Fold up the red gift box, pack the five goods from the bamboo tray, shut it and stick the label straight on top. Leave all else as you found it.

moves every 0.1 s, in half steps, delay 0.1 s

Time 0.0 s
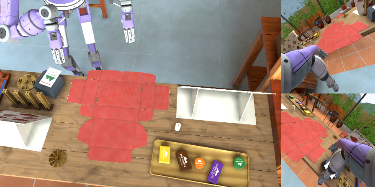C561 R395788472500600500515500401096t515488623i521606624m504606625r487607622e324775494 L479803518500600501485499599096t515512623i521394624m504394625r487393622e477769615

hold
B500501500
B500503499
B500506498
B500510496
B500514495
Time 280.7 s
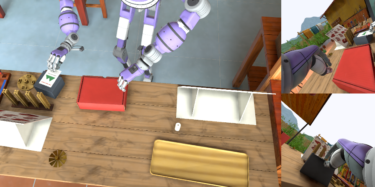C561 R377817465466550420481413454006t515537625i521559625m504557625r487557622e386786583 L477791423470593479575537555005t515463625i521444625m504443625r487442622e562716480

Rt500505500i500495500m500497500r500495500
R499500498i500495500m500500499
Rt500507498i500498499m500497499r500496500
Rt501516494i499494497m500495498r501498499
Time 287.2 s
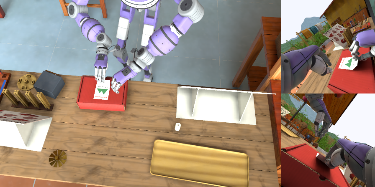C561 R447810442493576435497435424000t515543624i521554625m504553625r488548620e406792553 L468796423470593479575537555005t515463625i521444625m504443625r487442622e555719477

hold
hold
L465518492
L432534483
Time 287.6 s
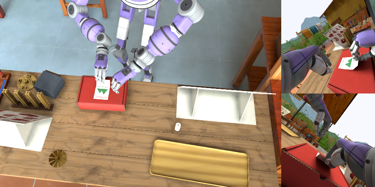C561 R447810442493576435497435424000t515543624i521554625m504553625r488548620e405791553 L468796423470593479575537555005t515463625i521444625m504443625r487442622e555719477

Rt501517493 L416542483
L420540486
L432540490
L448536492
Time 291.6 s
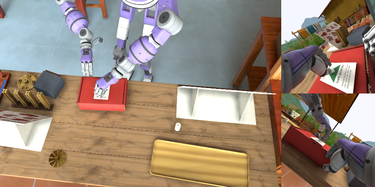C561 R427822461504581441505441419027t515526624i521567626m504568625r487567621e385785573 L445812426469593478575538554006t511464624i521444625m504443625r487442622e532733471

L504512550t504510503
Rm500499500 L504512550t505510503e516506502
L504512550502502499500t506510502e523514504
Rm500498500 L505510545e520516503
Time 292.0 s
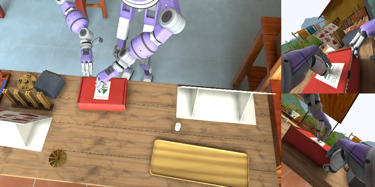C561 R427822461504581441505441419027t515526624i521567626m504568625r487567621e386785573 L446812436469593478575538554006t512464625i521444625m504443625r487442622e535731471

L502510544t505509502e514510503
L502510527t504509502e507506502
Le503504501
Rm500498500 L501510504t502507501
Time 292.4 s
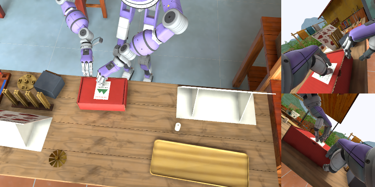C561 R427822461504581441505441419027t515526624i521567626m504568625r487567621e386785573 L446813443469593478575538554007t516465625i521444625m504443625r487442622e538733472

hold
L497506499t502507501
L491496478502498499500
Rm500497500 L483486449502496499500t501506501
L475488418t499502500
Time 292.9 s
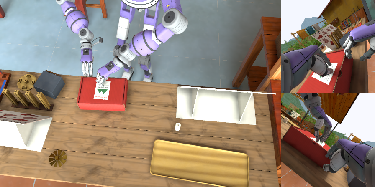C561 R428822461504581441505441419027t515526624i521567626m504568625r487567621e386785573 L445812441470593479575537555011t518469625i521444625m504443625r487442622e537732472

L472494404t498494499
L476502415t498493499
Rm500502500 L481506434t498493499
L491510476
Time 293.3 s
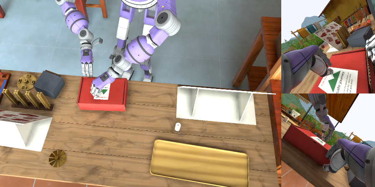C561 R427823461504582442505442419025t515526624i521567626m504564625r487567621e386785572 L440811423470593479575536556008t516467625i521444625m504443625r487442622e529734471

Rm500503500 L499514513
L503510542e513494499
Rm500504501 L505508558
L505506562t501503501
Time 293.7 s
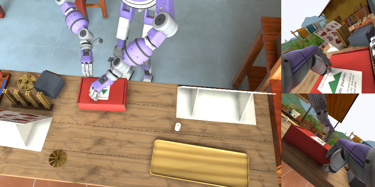C561 R427823461504582442505442418025t515526624i521567626m504565625r487567621e386785572 L439813424470593479575537556002t514461624i521444625m504443625r487442622e527736471

Rm500504501 L505504564t501504501
L506502566
L507498557t501505501e511488500
Rm499503501 L515490507t500502500e511482500
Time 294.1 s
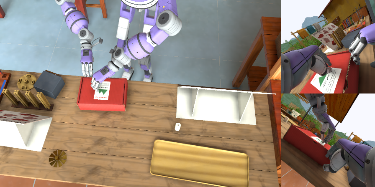C561 R427823461504582442505442419026t515526624i521567626m504567625r487567621e386785572 L440813438470593478574537556004t515463624i521444625m504443625r487442622e532734471

L525484458500500500500
L536488426t500499500
Rm500501500 L538494415
L534504421t500499500
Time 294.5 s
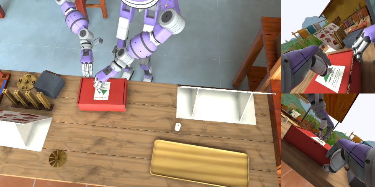C561 R427823461504582442505442419027t515526624i521567626m503569626r487567621e386785572 L445810432470593478574537556006t515465625i521444625m504443625r487442622e535732472

L527512441
Rm501500500 L517514472
L506514510
L503510542
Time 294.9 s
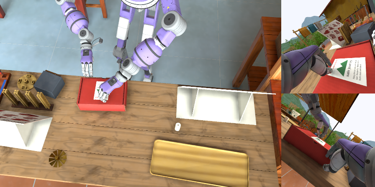C561 R427823461504582442505442419027t515526624i521567626m504569625r487567621e386785572 L451812419470593479575537556006t515464625i521444625m504443625r487442622e537736472

L504508561
L506506566e518486502
Rm500499500 L507506568t500504501
L507506568t500505501
